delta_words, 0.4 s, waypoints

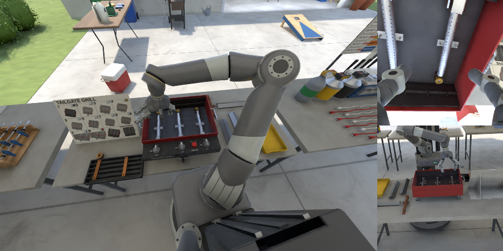R -167 561 467, -15 98 15, -96 -10 -26, 90, tips 0 -58 176, 30 125 157, 0 56 178, -30 122 159. Base. Head -15 55. Camera 774, 0 82 57, 100 0 0

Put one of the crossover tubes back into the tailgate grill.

R left 55 down 2 near 63 tipaway 0 open 17t500489500i500500500m500511500r500503497 B500500500 E499500
